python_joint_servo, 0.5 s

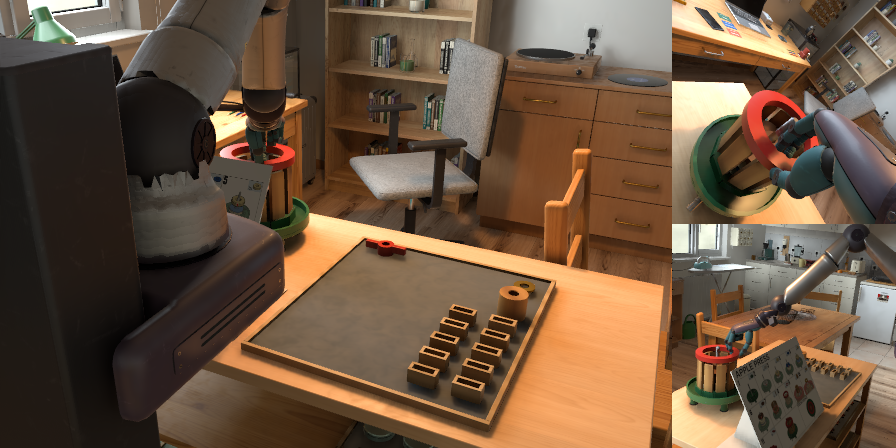R joints -10 59 15 81 -18 -5 -4, 679 273 197, 17 8 -98, 81 56 19, 18, tips 15 30 124, 23 62 126, 6 63 125, -10 43 56, -22 42 51. Torso joints 841. Base. Camera -424 -427 651, 82 39 -41, 43 -90 1
arm.servo_j([-0.175, 1.027, 0.268, 1.407, -0.306, -0.085, -0.077])
arm.gripper.move(0.018)
arm.move_thumb(0.015, 0.030, 0.124)
arm.move_index(0.023, 0.062, 0.126)
arm.move_middle(0.006, 0.063, 0.125)
arm.move_ring(-0.010, 0.043, 0.056)
arm.move_little(-0.022, 0.042, 0.051)
torso.move(0.841)
base.move(0.000, 0.000, 0.000)

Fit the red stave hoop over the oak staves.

arm.servo_j([-0.188, 1.068, 0.247, 1.402, -0.302, -0.136, -0.080])
arm.gripper.move(0.003)
arm.move_thumb(0.017, 0.052, 0.117)
arm.move_index(0.022, 0.049, 0.121)
arm.move_middle(0.005, 0.051, 0.119)
arm.move_ring(-0.011, 0.044, 0.055)
